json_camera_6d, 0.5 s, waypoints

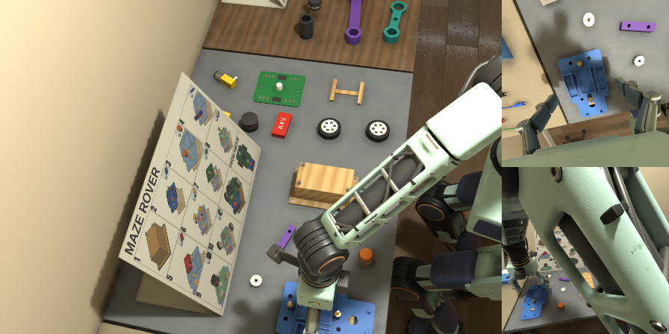R 129 266 1076, 8 52 85, 22 -84 49, 126. Base. Camera 1140, -8 -52 -85
{"arm": {"position": [0.129, 0.266, 1.076], "rotation": [-0.971, -0.150, 0.187, 0.225, -0.841, 0.493], "gripper": 0.126}, "base": [0.000, 0.000, 0.000]}

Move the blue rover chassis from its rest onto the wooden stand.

{"arm": {"position": [0.134, 0.297, 1.129], "rotation": [-0.971, -0.149, 0.188, 0.225, -0.841, 0.493], "gripper": 0.126}, "base": [0.000, 0.000, 0.000]}
